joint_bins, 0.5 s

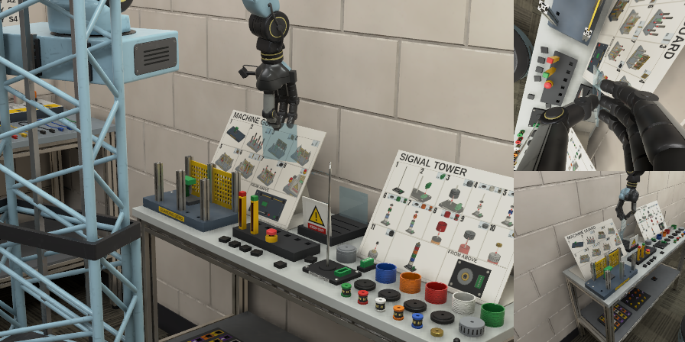R joints -5 56 -10 98 30 15 -29, 800 -26 314, 22 0 -98, 98 2 22, 0, tips 0 -13 175, 30 9 178, 0 9 178, -30 8 178. Torso joints 851. Camera -1179 -1018 802, 85 45 -28, 47 -88 0

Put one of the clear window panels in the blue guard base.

113 127 150 118 93 145 80 0 128 128 128 128 128 128 128 128 128 128 128 128 128
